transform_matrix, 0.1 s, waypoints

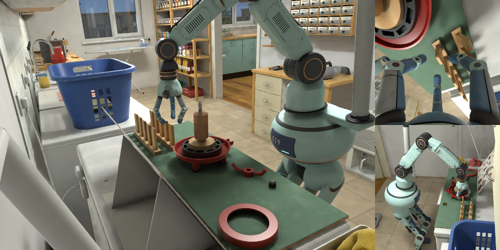R 501 -87 129, 0 -1 -100, 57 -82 0, 52, tips 0 -34 146, 30 17 147, -30 17 146. Base. Camera 809 881 473, -33 -88 -34, -93 37 -6
matrix: 0.822 0.570 -0.001 0.501 0.570 -0.822 -0.005 -0.087 -0.003 0.004 -1.000 0.129; gripper: 0.052; thumb: 0.000 -0.034 0.146; index: 0.030 0.017 0.147; middle: -0.030 0.017 0.146
base: 0.000 0.000 0.000

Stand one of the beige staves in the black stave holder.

matrix: 0.816 0.578 0.000 0.501 0.578 -0.816 -0.005 -0.087 -0.003 0.004 -1.000 0.119; thumb: 0.000 -0.033 0.146; index: 0.029 0.017 0.147; middle: -0.029 0.017 0.146
